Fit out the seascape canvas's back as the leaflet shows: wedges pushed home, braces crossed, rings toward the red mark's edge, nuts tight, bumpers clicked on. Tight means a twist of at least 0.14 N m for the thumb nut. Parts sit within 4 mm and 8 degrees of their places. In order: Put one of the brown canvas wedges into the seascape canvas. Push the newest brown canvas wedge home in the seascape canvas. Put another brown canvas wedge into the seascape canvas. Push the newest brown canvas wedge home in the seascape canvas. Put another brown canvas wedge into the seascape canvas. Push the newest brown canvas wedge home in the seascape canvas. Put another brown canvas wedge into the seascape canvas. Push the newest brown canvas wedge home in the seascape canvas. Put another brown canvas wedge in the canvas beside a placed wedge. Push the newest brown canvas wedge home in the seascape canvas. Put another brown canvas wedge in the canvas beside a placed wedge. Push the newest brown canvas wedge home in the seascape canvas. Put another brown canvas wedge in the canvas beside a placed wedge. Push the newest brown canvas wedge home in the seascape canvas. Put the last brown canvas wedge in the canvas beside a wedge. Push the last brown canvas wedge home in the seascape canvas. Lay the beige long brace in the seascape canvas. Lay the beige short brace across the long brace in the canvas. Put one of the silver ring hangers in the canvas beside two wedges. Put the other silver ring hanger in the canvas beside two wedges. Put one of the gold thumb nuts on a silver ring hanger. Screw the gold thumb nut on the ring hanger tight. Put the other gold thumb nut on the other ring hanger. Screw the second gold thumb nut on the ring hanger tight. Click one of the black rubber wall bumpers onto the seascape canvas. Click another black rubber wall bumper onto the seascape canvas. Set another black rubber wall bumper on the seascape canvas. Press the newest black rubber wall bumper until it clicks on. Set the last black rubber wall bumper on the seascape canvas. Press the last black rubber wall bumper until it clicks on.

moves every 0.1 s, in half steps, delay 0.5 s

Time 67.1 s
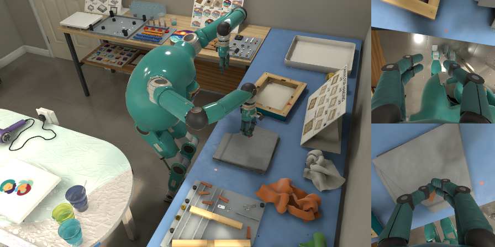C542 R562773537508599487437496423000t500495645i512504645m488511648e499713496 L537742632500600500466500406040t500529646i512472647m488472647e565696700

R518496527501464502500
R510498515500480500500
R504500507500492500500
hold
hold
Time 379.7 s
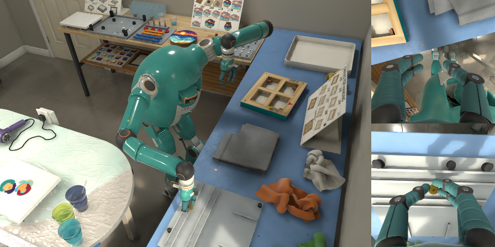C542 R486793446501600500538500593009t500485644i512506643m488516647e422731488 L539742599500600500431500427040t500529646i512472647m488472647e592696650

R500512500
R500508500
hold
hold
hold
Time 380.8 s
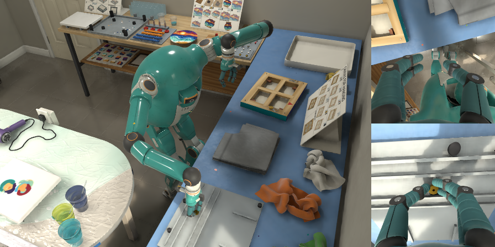C542 R491799444501600500542500591009t500485645i512506643m488516647e430736488 L539742599500600500431500427040t500529646i512472647m488472647e592696650

Ri500510502m500503500
Rt500497500i500509502
Ri500507501
Ri500504501
hold
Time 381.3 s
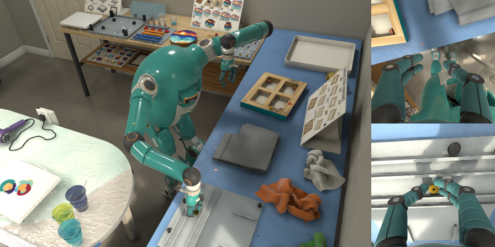C542 R491799444501600500542500591016t500482645i512510644m488520647e430736488 L539742599500600500431500427040t500529646i512472647m488472647e592696650

Rt500499501
Ri500501500
Rt500499500
R502498499
R505498496
R506500495
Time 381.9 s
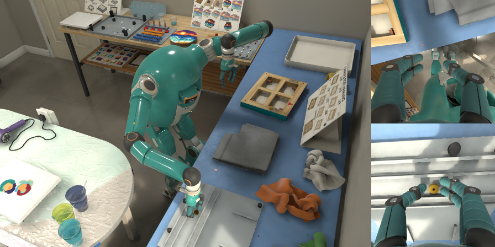C542 R491799444501600500542500591027t500477646i512521646m488522647e430736488 L539742599500600500431500427040t500529646i512472647m488472647e592696650

R507502496
R504502499
R502502499
hold
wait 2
R500502500
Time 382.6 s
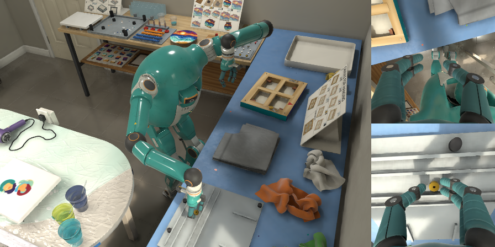C542 R492799443501600500542500591028t500477645i512522646m488522647e432736487 L539742599500600500431500427040t500529646i512472647m488472647e592696650

hold
hold
R500502500
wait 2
Rt500508500i500492500m500494499
Rt500511500i500490500m500495500
Rt500507500i500494500m500495500
Rt500505500i500495500m500495500
Rt500499500i500501500m500495500
Rt500501500i500499500m500499500
Rt500505498i500497499m500498499
Rt500510497i500493498m500495498
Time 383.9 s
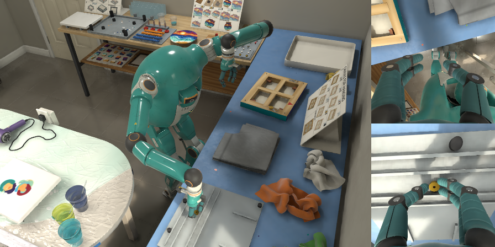C542 R492799443501600500542500591015t500484645i512515646m488518647e432736487 L539742599500600500431500427040t500529646i512472647m488472647e592696650

Rt500512495i500492497m500493497
Ri500492497m500492497
Ri500491497m500491497
R500498500
R500496500
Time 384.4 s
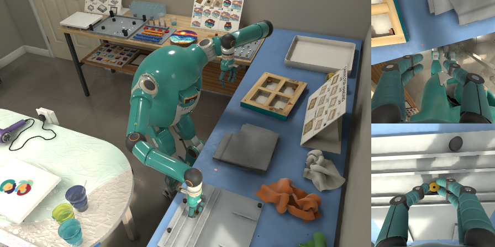C542 R492799443501600500542500591013t500485645i512514647m488516647e432736487 L539742599500600500431500427040t500529646i512472647m488472647e592696650

R500486500
R500470500
R505454506500494500500
R514446517501484502500
R525444529501470502500
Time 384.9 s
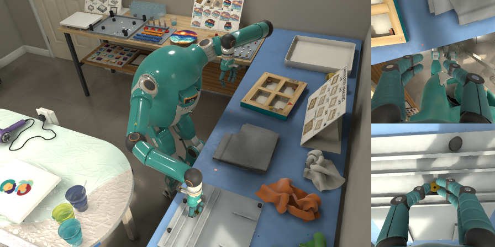C542 R492799443501600500542500591011t500487645i512514647m488515646e432736488 L539742599500600500431500427040t500529646i512472647m488472647e592696650

R536448543500456500500
R544454555502444499500
R550460562503436500500
R553462565501432502500
R556464565500430500500
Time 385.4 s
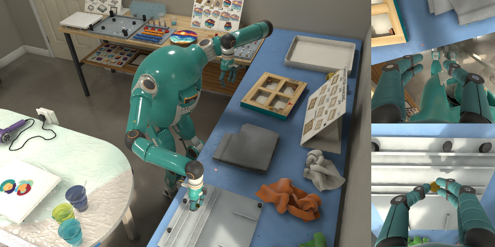C542 R494788446500600500534500594011t500487645i512514647m488515646e432732487 L539742599500600500431500427040t500529646i512472647m488472647e592696650

R552466561502434499500
R544470555502444499500
R534476542500456500500
R523484527501470502500
R513492515503484500500
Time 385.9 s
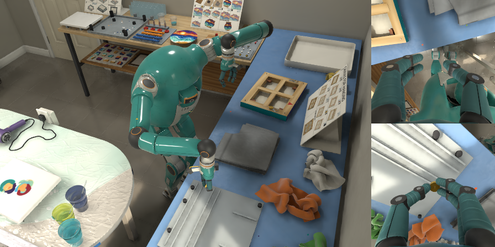C542 R507776462500600500477500597011t500487645i512513647m488515646e437728487 L539742599500600500431500427040t500529646i512472647m488472647e592696650

hold
hold
hold
hold
hold
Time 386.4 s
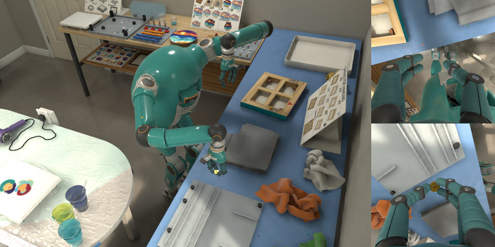C542 R517770474500600501438499579011t500487645i512513647m488515646e445726487 L539742599500600500431500427040t500529646i512472647m488472647e592696650

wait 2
B500501502
B501504509
R500500500 B502508519
B502512530
R504500502498500501500 B503516539
B504519547
B504522555
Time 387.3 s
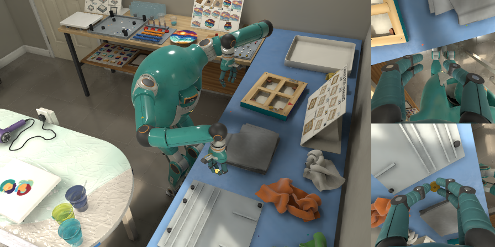C542 R518770474500600501437499578011t500487645i512513647m488515646e446726488 L539742599500600500432500427040t500529646i512472647m488472647e592696650

R500500500 B504526562
B504528568
B505530572
B505531576
B505532578
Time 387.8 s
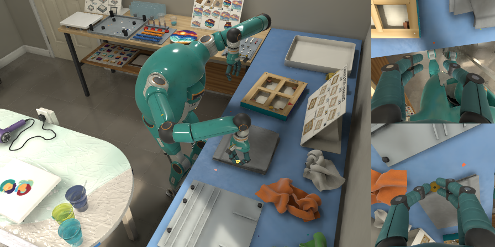C542 R545770489500600501427499568011t500487645i512513647m488515646e469726491 L549742615500600500443500418040t500529646i512472647m488472647e593696671

B505532579
B505532578
B504531576
B504530573
R497500500500500497500 B505528569
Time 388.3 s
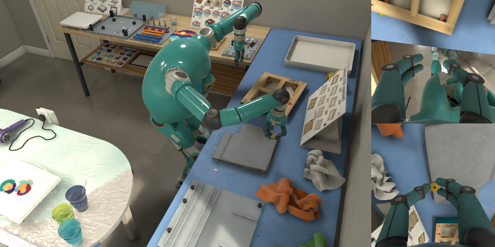C542 R591770528499600501411499545011t500487645i512513647m488515646e516726508 L560742650500600500467500405040t500529646i512472647m488472647e588696714

B505526563
B504523556
B503520549
R499498498 B503516540
B502512531
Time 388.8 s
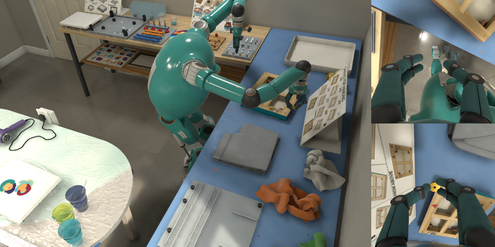C542 R626770581499600500402499518011t500487645i512513647m488515646e560726541 L561742690500600500496500400040t500529646i512472647m488472647e569696759

B502508521
B501504511
hold
hold
hold
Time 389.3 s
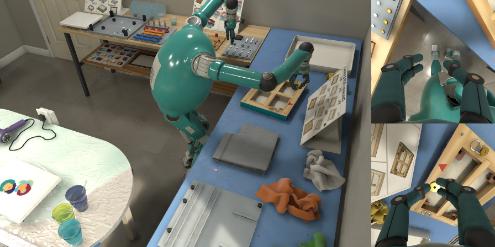C542 R640770621500600500400500499011t500487645i512513647m488515646e584726570 L555742715500600500515500401040t500529646i512472647m488472647e548696786

Rt500509497i500490496
hold
hold
hold
R501500510500490500500
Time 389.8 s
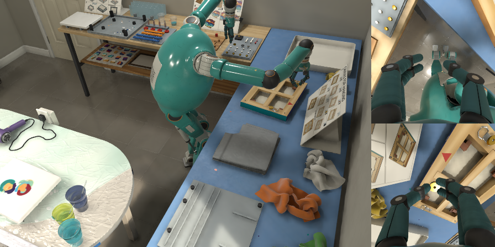C542 R642770626500600501400500496011t500487645i512513647m488515646e588726576 L554742718500600500518500402040t500529646i512472647m488472647e544696791

R502502524500480500500
R502504543500464500500
R504506560500448500500
R505508574500434500500
R506508584500426500500i500492497m500493498
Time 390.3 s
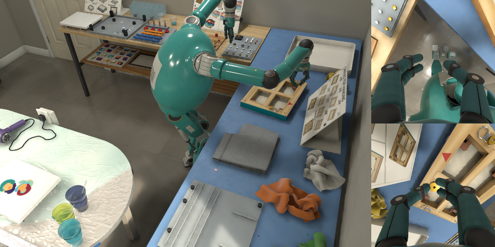C542 R642770627500600501400500495011t500486645i512513646m488515646e588726576 L554742718500600500518500402040t500529646i512472647m488472647e544696791

R507510589500422500500
R506512587499424498500
R506518581499438498500
R505524574502452499500
R505530561502468499500
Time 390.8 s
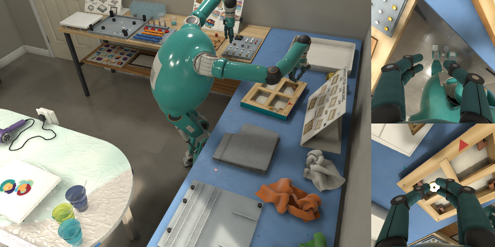C542 R643771642499600500413500450011t500486646i512513646m488515646e593727586 L554742718500600500518500402040t500529646i512472647m488472647e544696791

R503532547500484500500
R503526531500494500500
R501516517
R499508508
hold
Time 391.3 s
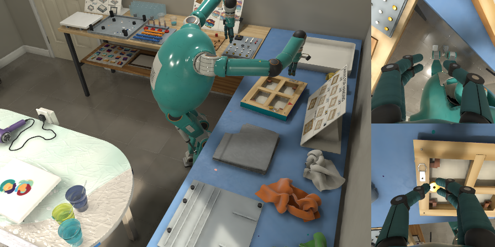C542 R644776665500600500456500410011t500486645i512513646m488515647e598729606 L554742718500600500518500402040t500529646i512472647m488472647e544696791

hold
R504508499
R510516499
R513524502
R513528502499498498500
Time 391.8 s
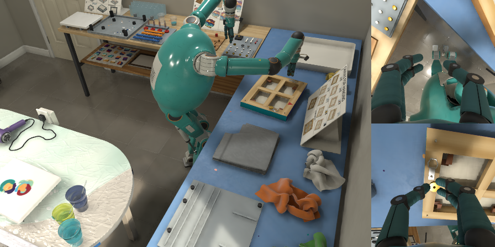C542 R644782671500600500460500408011t500486645i512513646m488515647e598731613 L554742718500600500518500402040t500529646i512472647m488472647e544696791

R508522501
R503510500
hold
hold
R500500500
hold
